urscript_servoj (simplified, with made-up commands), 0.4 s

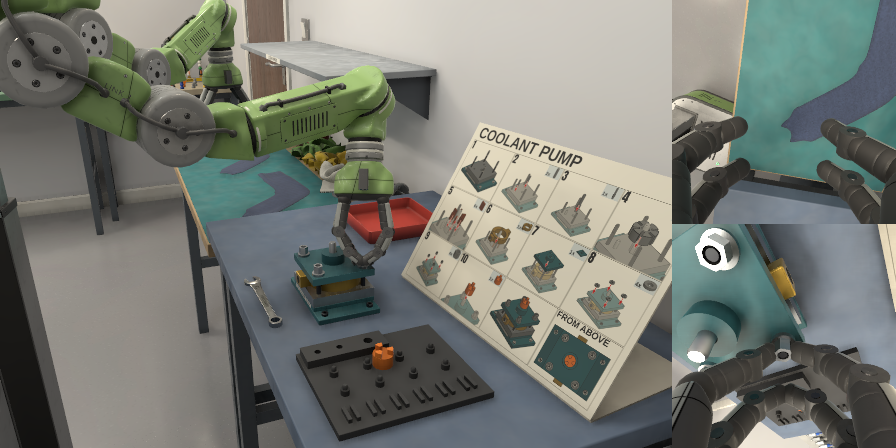R joints -22 16 28 54 105 142 154, 522 -98 92, -8 -37 -93, 98 -21 0, 6, tips 18 -11 147, 18 11 146, -18 5 145, -18 -4 145. L joints 59 -10 61 62 117 151 -100, 295 561 172, 0 0 -100, 92 39 0, 55, tips 19 35 146, 18 -36 146, -18 -35 147, -18 35 146. Torso joints 848. Base. Camera 369 -899 481, 13 92 -38, 99 -14 -1
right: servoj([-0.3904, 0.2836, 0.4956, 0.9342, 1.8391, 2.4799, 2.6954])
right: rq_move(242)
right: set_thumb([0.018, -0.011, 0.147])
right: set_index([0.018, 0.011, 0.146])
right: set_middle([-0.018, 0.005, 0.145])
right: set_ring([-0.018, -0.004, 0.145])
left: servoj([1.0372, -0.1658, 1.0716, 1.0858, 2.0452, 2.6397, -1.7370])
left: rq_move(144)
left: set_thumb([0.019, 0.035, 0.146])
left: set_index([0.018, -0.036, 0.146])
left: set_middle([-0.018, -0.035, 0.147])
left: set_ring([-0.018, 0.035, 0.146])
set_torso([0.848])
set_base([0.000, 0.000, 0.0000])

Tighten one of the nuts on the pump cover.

right: servoj([-0.3853, 0.3048, 0.4842, 0.9177, 1.8331, 2.5004, 2.7286])
right: rq_move(255)
right: set_thumb([0.019, 0.021, 0.127])
right: set_index([0.013, -0.030, 0.118])
right: set_middle([-0.018, -0.032, 0.117])
right: set_ring([-0.018, 0.033, 0.116])
left: servoj([1.0370, -0.1646, 1.0704, 1.0854, 2.0456, 2.6391, -1.7363])
